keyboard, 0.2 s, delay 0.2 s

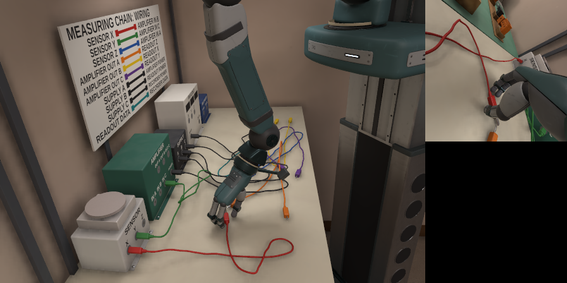R -11 550 667, -13 98 16, -78 -1 -62, 32, tips 15 24 124, 24 72 126, 6 69 125. Base. Camera 567, -4 44 90, 100 9 0

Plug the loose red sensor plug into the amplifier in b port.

> x17 thumb 0 10 0 index 0 -11 0 middle 0 -10 0
